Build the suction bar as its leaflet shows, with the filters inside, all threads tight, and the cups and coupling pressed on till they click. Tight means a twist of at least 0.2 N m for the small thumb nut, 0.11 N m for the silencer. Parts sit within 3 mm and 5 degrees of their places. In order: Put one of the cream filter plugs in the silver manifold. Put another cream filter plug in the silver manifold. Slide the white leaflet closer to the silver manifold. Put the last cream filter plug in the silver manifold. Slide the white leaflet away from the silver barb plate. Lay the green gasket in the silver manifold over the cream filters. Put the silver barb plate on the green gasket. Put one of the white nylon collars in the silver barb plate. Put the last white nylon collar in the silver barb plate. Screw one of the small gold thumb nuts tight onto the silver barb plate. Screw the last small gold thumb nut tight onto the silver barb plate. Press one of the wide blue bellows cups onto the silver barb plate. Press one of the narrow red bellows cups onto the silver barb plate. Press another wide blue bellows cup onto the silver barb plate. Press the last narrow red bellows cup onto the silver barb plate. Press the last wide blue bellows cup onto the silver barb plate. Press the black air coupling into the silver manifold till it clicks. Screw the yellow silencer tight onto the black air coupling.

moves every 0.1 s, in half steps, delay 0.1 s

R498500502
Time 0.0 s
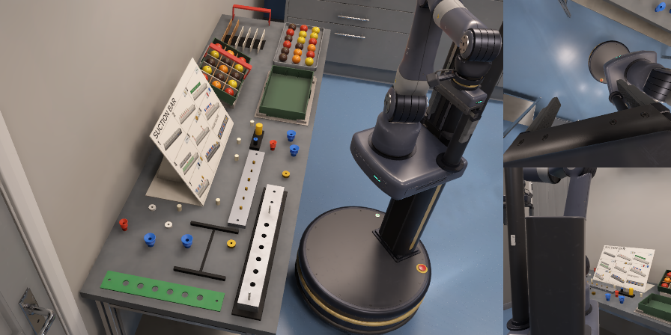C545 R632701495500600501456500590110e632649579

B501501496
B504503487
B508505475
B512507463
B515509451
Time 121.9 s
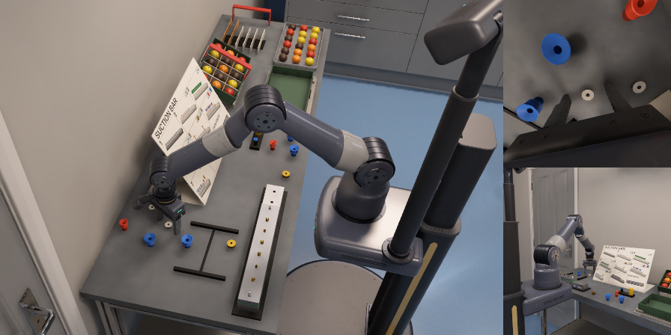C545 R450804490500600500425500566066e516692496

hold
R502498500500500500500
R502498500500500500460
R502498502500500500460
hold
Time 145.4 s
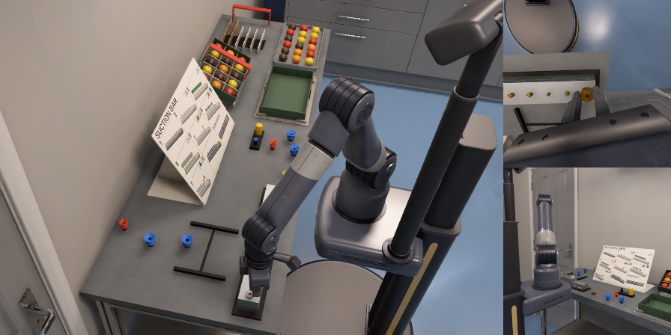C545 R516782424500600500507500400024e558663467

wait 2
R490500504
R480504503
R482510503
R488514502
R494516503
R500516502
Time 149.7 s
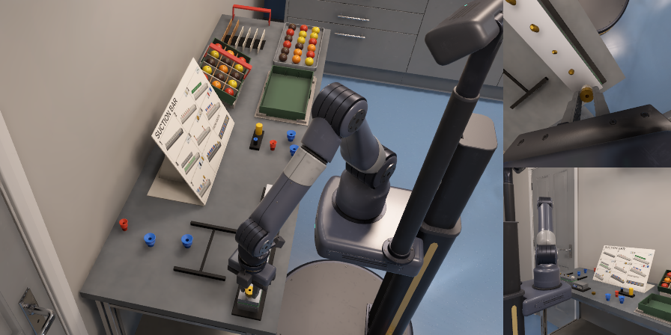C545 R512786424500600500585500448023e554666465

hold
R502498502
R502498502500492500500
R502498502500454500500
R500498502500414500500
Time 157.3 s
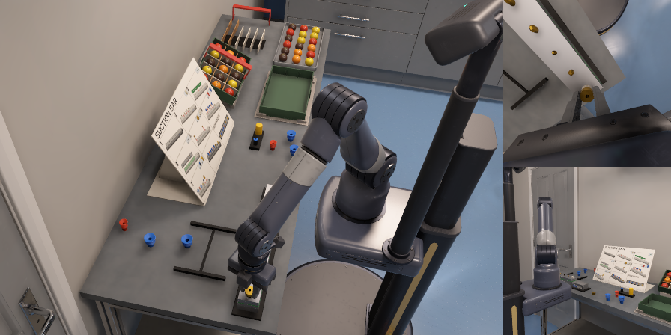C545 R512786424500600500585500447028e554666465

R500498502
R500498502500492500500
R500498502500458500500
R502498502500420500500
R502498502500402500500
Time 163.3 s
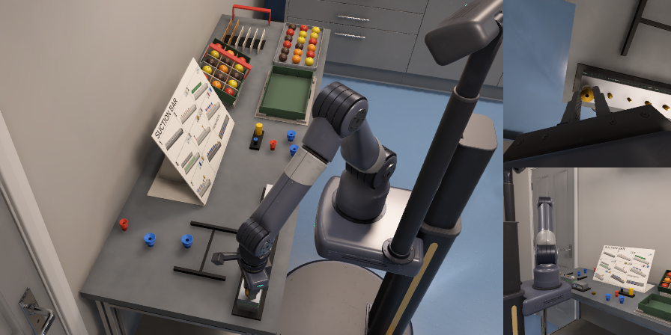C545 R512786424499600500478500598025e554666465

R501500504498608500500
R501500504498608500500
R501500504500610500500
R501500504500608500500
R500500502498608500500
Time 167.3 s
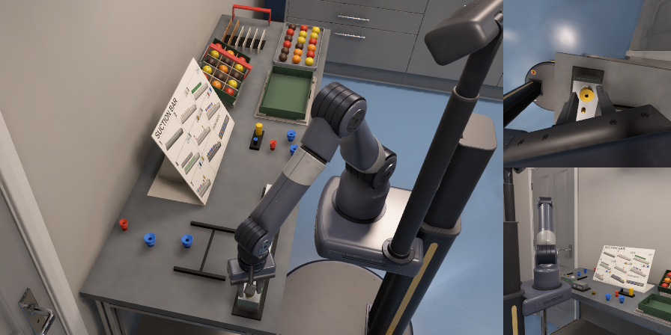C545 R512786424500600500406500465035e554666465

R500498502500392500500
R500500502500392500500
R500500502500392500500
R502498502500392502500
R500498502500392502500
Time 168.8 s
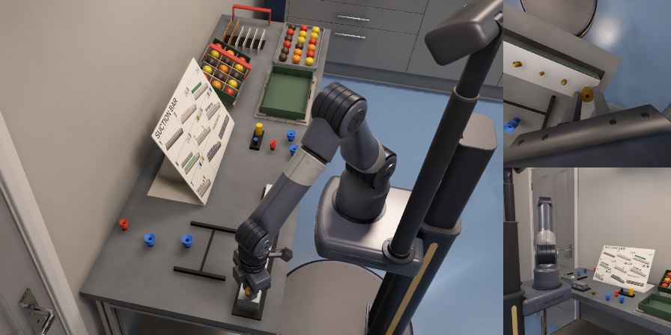C545 R512786424500600500548500412023e554666465

R501498504500546500500
R501498504500586500500
R501498504500606500490
R503498504500610500500
R503498504498610500500
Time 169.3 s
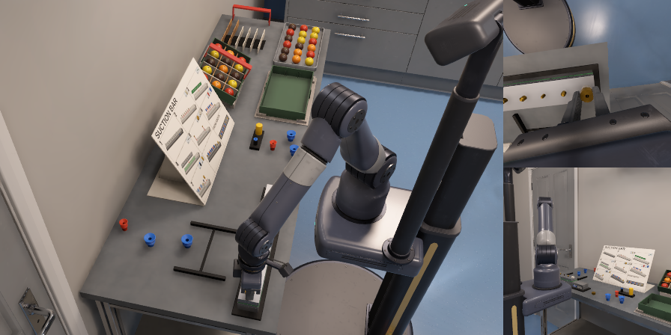C545 R512786424500600500486500401023e554666465

R503498504498610500500
R503498504498610498500
R503498504498610498500
R502498502500610498500
R504498501500608500500
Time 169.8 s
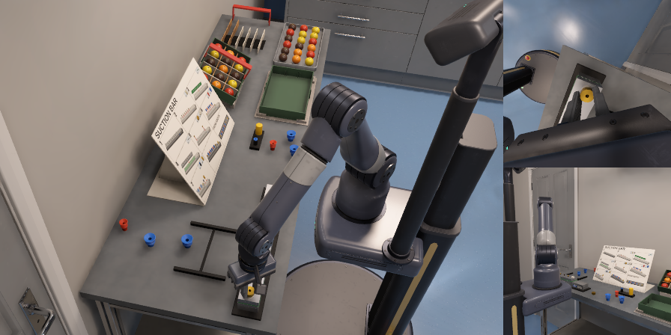C545 R512786424500600499408500461023e554666465

R504500501500612500500
R504500501498610498500
R504500501498610500500
R502500500498610500500
R502500500498608498500
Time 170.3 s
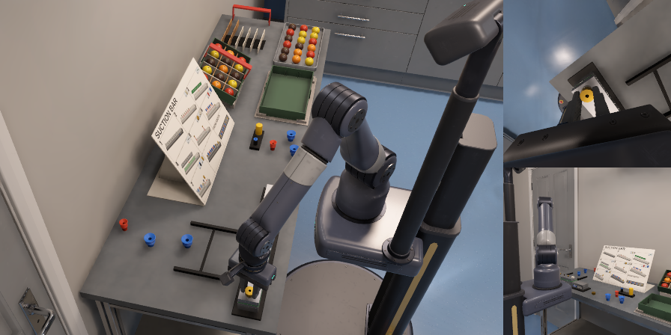C545 R512786424499600500419500559023e554666465

R502500500498610498500
R502500500498610498500
R502500500498610500500
R502500500498608500500
R502500500498608500500
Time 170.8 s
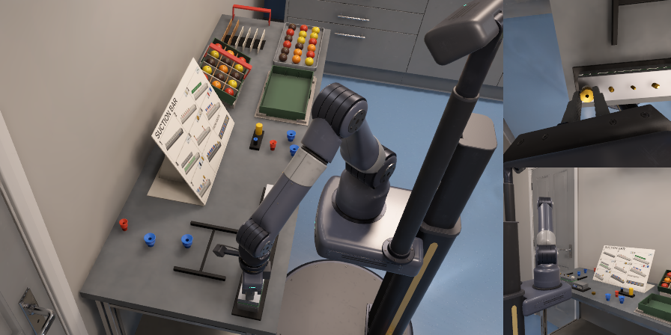C545 R512786424499600501509499600023e554666465

R500500500498608500500
R500500500496608501500
R500500500496610501500
R500500500498608500500
R500500500498608500500
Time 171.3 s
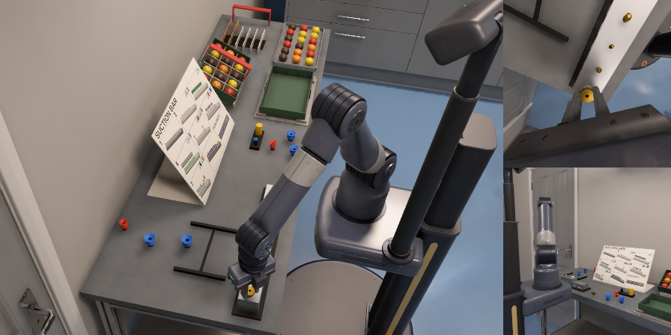C545 R512786424500600501590499544023e554666464

R500500500498610500500
R500500502498608502500
R500500502498600502500
R500500502498562502500
R498500502498522500500
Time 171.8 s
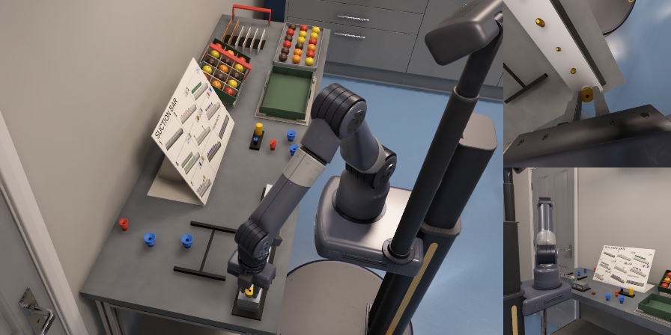C545 R512786424501600501587500451023e554667465

hold
hold
R500500502500500502515
R500500502500500502512
hold
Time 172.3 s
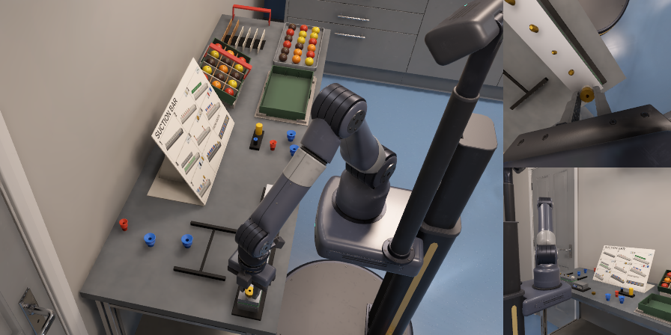C545 R512787424500600501585500447031e554666465

R500498502
R500498502500492500500
R500498502500456500500
R500498502500416500500
R502498502500398500500
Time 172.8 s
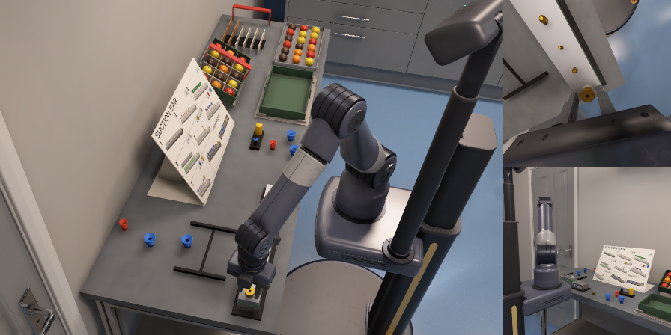C545 R512787424500600501595500468035e554666465

R502500502500396500500
R502500502500398500500
R500498502500396500500
R500498502500396500500
R500498500500394500500
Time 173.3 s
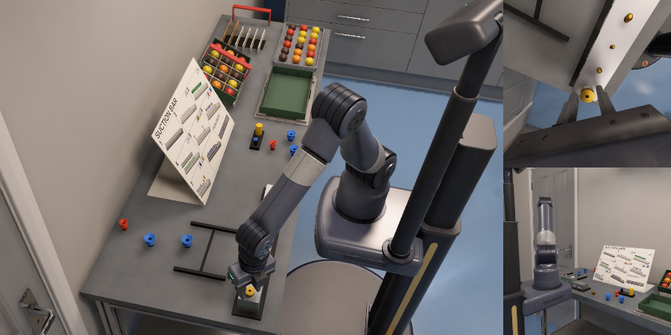C545 R512786424500600500579500561035e554666465

R502500500500396500500
R502500502500396502500
R502500502502396502500
R500498502502396500500
R500498502500394500500
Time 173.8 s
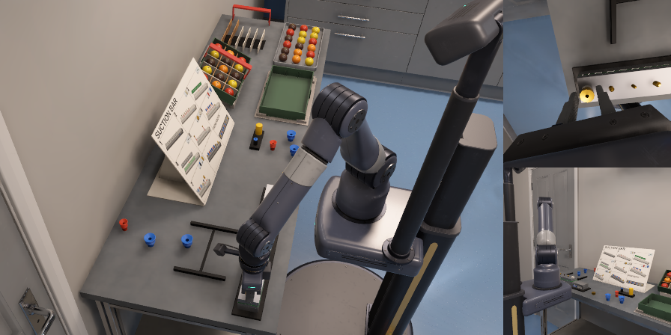C545 R512787424499600500493500600035e554666465

R500498502500396500500
R502498502500398500500
R502500502500396500500
R502500502500396500500
R500498500500396502500
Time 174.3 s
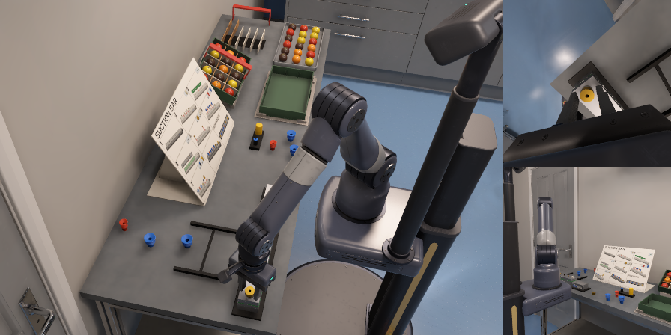C545 R512787424500600499413500549035e554666465

R500498500500394502500
R502498502502396500500
R502500502502396500500
R502500502500396500500
R500498502500396500500
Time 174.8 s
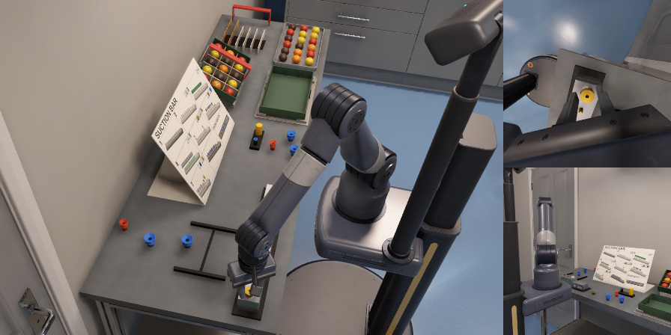C545 R512787424500600500411500454035e554666465

R501498504500402502500
R502498502500440502500
R502498502500480500500
hold
hold
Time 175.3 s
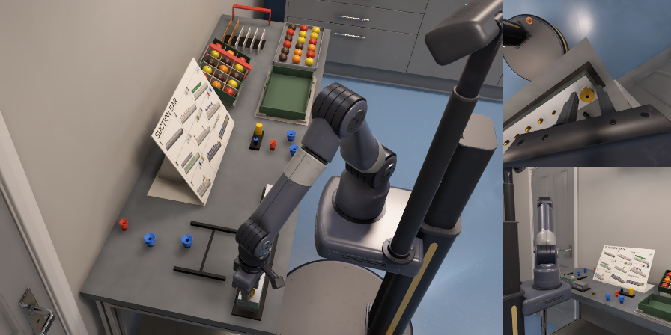C545 R512786424500600500450500413035e554666465

R500500502500500500480
hold
hold
hold
hold
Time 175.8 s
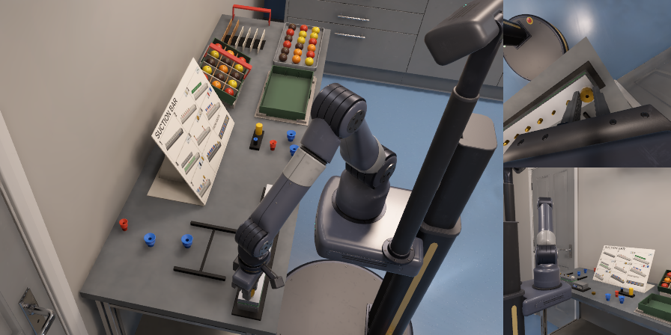C545 R512787424500600500450500413023e554666465

hold
R502498502498506500500
R502498502498540500500
R500498500500578500500
R500498500498596500500
R500498500498596500500
R500498500498596500500
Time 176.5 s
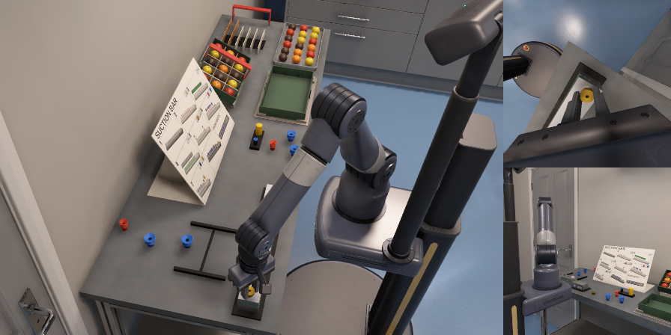C545 R512787424500600500415500447023e554666465

R500498500498598500500
R500498500498596500500
R498498500498596500500
R498498500498598500500
R498498500498596500500
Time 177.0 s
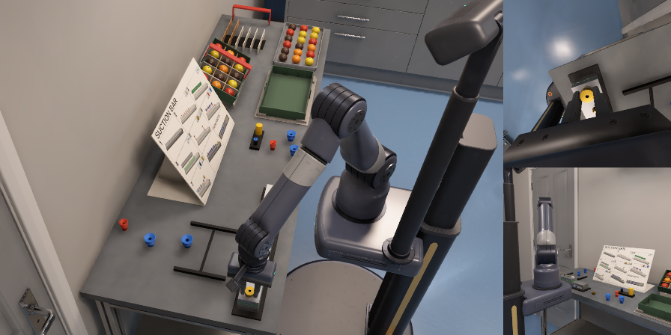C545 R512787424500600500406500535023e554666465

R498498502498596500500
R498498502498594500500
R498498502498584500500
R498498502498572500500
R498498502498564500500
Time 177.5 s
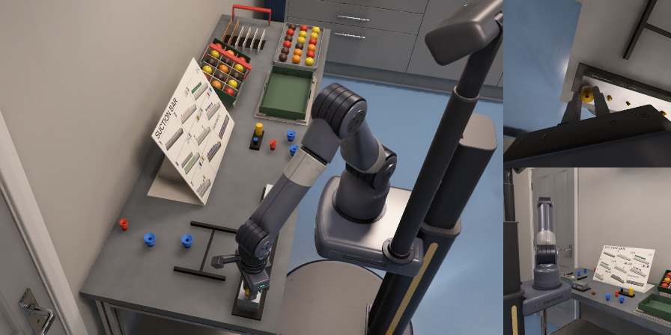C545 R512787424500600500467500594023e554666465

R498498502498564500500
R498498502500564500500
R499498504500566500500
R499498504500566500500
R499498504500566500500
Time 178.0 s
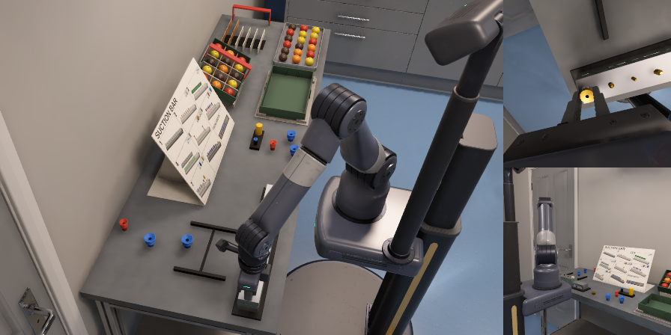C545 R512787424500600500526500596023e554666465

R499498504500566500500
R499498504500566502500
R501498504500568502500
R502498502498566500500
R502498502498566500500
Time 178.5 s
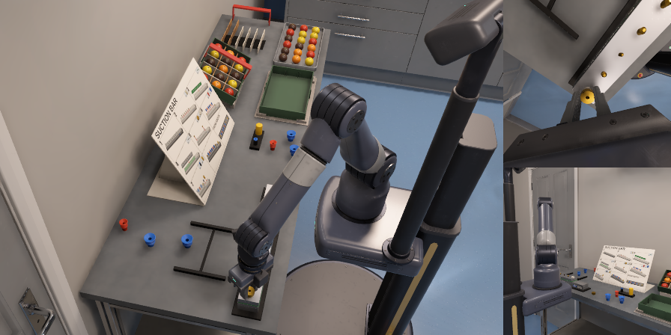C545 R512787425499600501577500564026e554666465

R502498502498566500500
R502498502500564500500
R500498502500564500500
R500498502500566500500
R500498502498562500500
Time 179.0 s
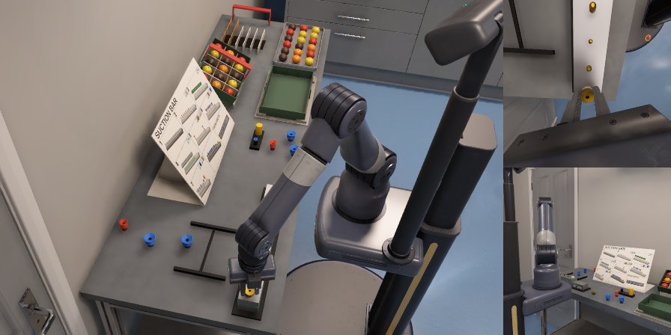C545 R512787425500600501600500509025e554666465

R500500500498540500500
hold
hold
hold
R500500500500536500500
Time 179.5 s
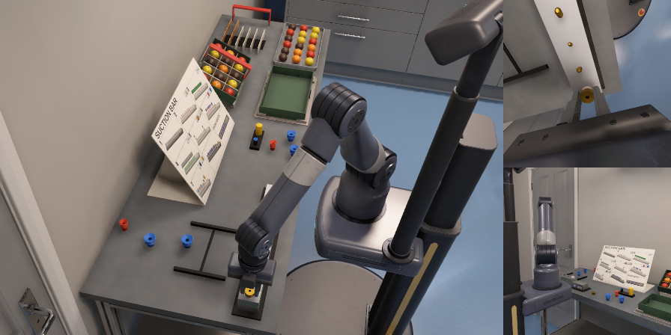C545 R512787424500600500598500479025e554666465

R500500500500568500500
R500498502500550500500
hold
hold
hold
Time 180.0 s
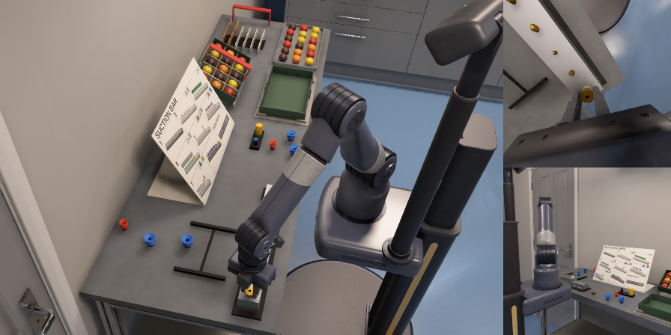C545 R512787424501600500586500449023e554666465

R500498502500502502522
hold
hold
R500500502500500500500
hold
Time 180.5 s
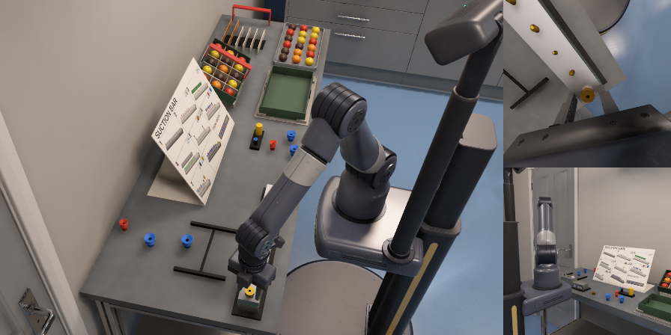C545 R512787424500600500585500448045e554666465

hold
R502490502
R502474502500498500500
R505462519500484500500
R512458549500460500500
R520464576500442500500
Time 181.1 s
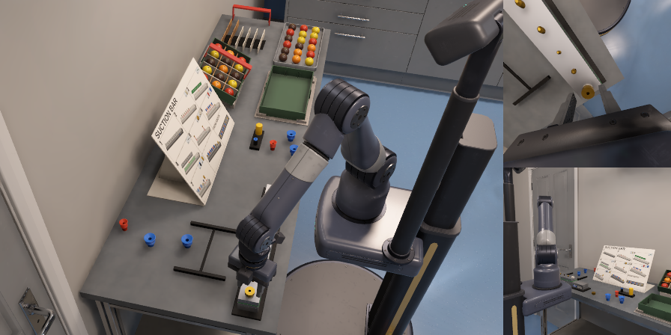C545 R512782426500600500588500452045e556664467

R525476593500434500500
R526486601500428500500
R525494603502428500500
R527498605502428500500
R527500605502428500500
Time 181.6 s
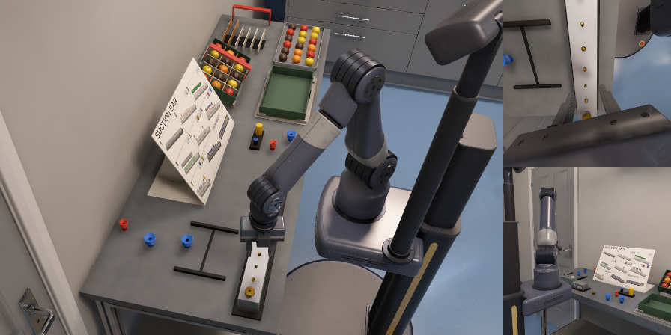C545 R519776450500600500599500512045e565655483

R527502605502428500500
R525504605502428500500
R525506605500428500500
R525508605502428500500
R525510607502426500500
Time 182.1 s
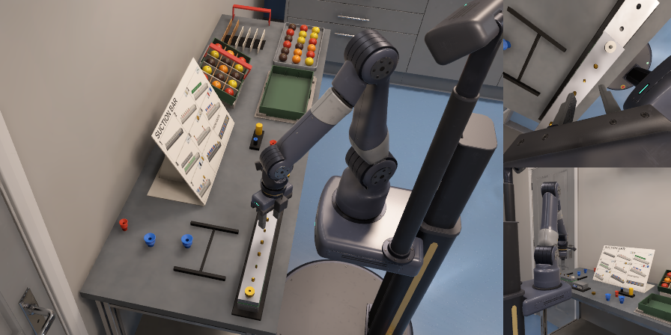C545 R526777478500600499570501572045e573651495

R527512605502428500500
R525514603502428502500
R525516603502428502500
R525518605504428499500
R525518605504428499500
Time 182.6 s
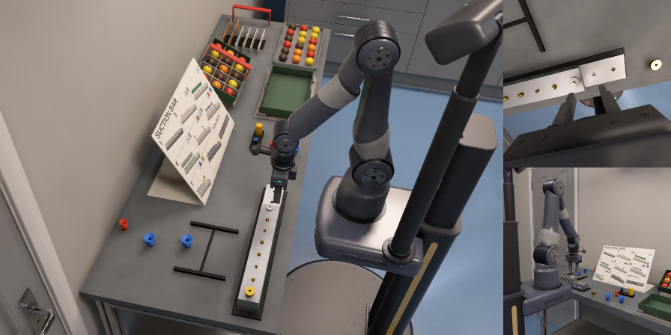C545 R533781506499600499508501600045e577650503

R525520603502428500500
R525524605502426500500
R525530605504426499500
R525536601504428499500
R520538586502436500500
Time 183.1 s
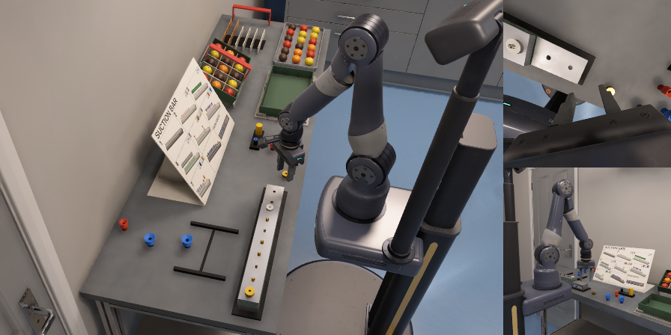C545 R540787534500600499443501582045e571652516

R512538563502450500500
R507530533504470499500
R502518514502484500500
R501508504
hold
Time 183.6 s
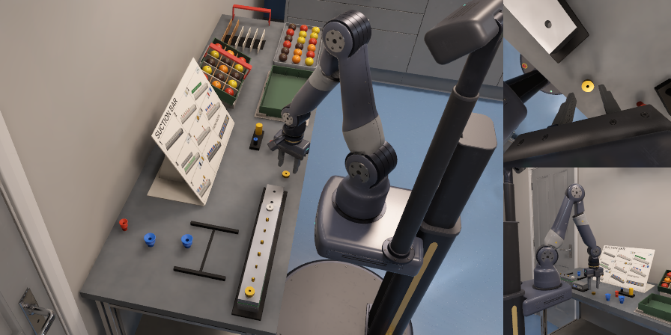C545 R543796548500600499416500554045e565657529

R500500500502500500500
hold
hold
R498516498
R493532497
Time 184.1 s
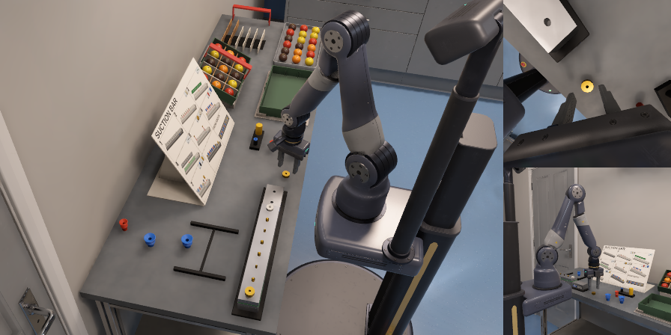C545 R543796548500600500416500554045e564658529

R495534497
R500524498
R500514500
R500508500
hold
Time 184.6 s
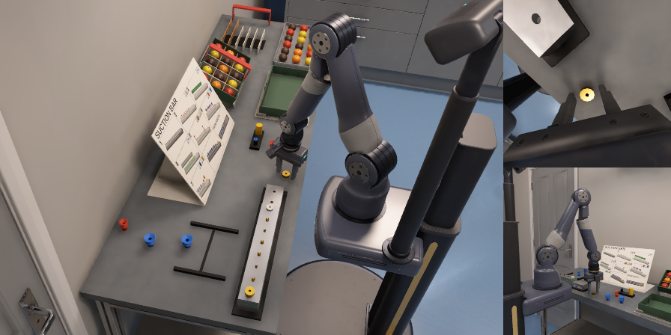C545 R542803547500600500416500554045e558662534

hold
hold
R500498500500500500470
hold
hold
R502500500
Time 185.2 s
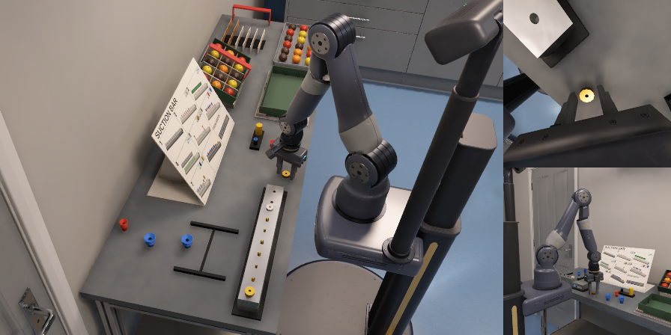C545 R542803547500600500416500554035e557663534

hold
hold
R499490496500492500500
R498468486500478500500
R495452468500460500500
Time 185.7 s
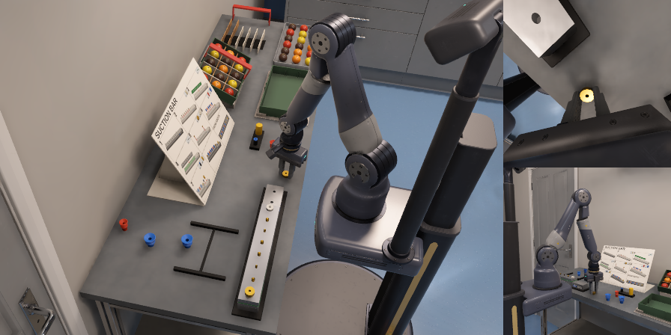C545 R542803547500600500414500552024e558662534

R489446447500442500500
R485450432500430500500
R484456426500428500500
R481460422498428500500
R481462420498428500500
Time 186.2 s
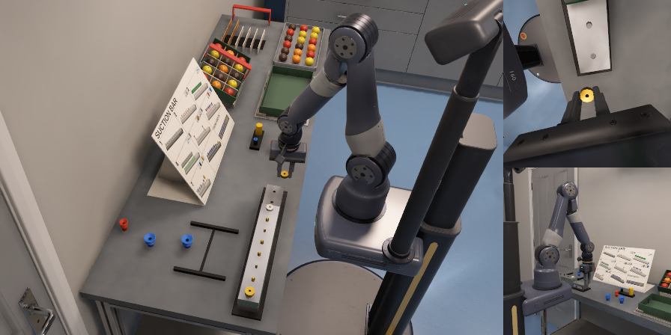C545 R539789532500600501400500500024e568653516

R481466420498428500500
R483470418498428500500
R480474416498428500500
R480480416498430500500
R482490426498436500500
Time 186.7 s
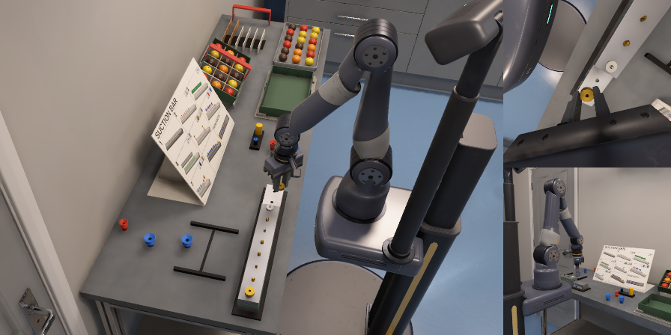C545 R534781510500600501423500436024e577650504

R486502441498448500500
R490510463498466500500
R495510485498482500500
R499506496
R500502500500498500500
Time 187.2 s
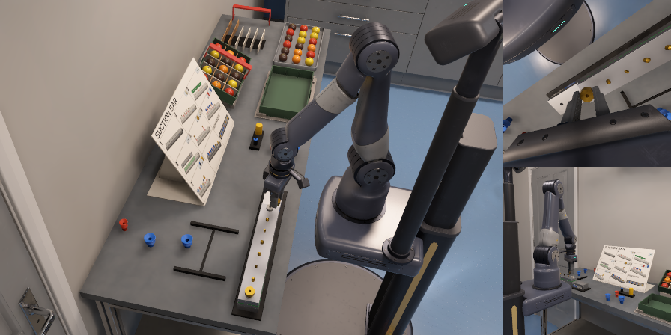C545 R531781497500600500455500411024e575650501

hold
R500500502
hold
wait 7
R491500506
R481504509
